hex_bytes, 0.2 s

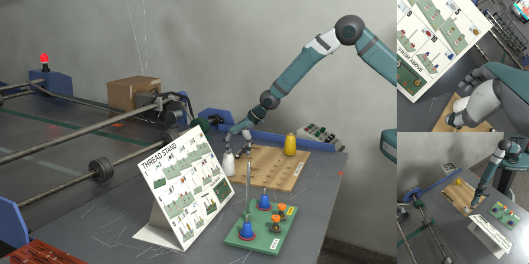R 145 597 1526, 1 100 0, -93 1 37, 56, tips 15 11 125, 24 82 126, 7 83 125. Base. Camera 757, -1 32 95, 100 2 0

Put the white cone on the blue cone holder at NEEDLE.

65998780D8058138966AB800800800800800800800800800800800800
